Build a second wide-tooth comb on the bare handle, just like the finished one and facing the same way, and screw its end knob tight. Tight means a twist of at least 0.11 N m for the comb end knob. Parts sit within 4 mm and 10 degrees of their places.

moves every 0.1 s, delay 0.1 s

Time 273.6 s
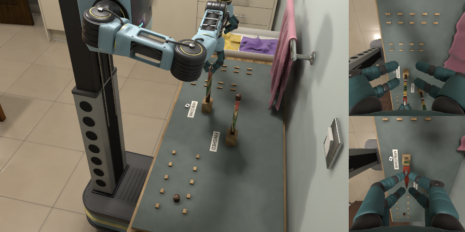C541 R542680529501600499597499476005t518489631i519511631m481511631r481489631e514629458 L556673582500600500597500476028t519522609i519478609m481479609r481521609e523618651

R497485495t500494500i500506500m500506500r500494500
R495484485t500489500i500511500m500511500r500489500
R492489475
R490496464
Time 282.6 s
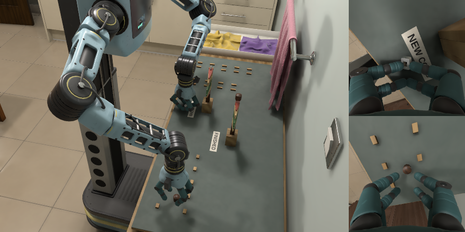C541 R506726414500600500589500455028t518478631i519522631m481522631r481478631e444626413 L519738536500600500575500434008t519511607i519487608m481493608r481506608e538658605

L498488502
L497489502
L497491503t500499500
L498493503i500503499e503495501
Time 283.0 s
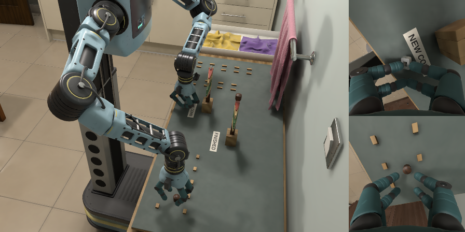C541 R506726414500600500589500455028t518478631i519522631m481522631r481478631e444626413 L519734536500600500575500434008t519511608i519487608m481493608r481506608e539657606

Lr500496498
Lm500504498
Li500503498
Lt500498500
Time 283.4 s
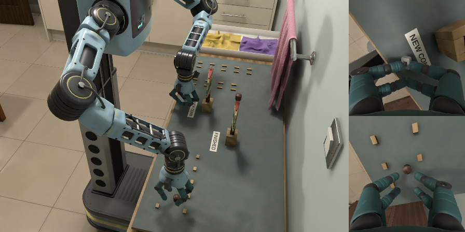C541 R506726415500600500589500455028t518478631i519522631m481522631r481478631e444625413 L518732537500600500575500434008t519511608i519487608m481493608r481505608e539655607

hold
Lm500504498
L500497501500499500500
L500492501500498500500
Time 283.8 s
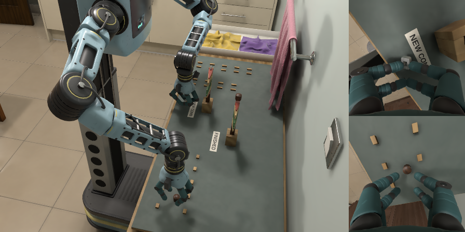C541 R506726415500600500589500455028t518478631i519522631m481522631r481478631e444625413 L518733537500600500575500434007t519510608i519487609m481493608r481505609e539655607

L499486501500496500500
L499480501500495500500
L499476501500493500500
L499473501500493500500
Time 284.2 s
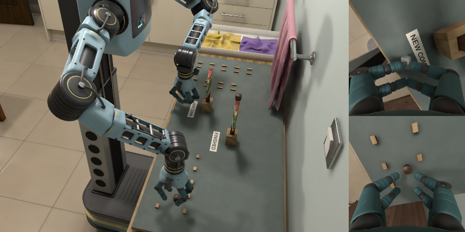C541 R506726414500600500589500455028t518478631i519522631m481522631r481478631e444625413 L518729537500600500578500437007t519510608i519487609m481494608r481506609e540654607

L499472501500493500500
L499473502500493500500
L499473502500493500500
L499473501500493500500
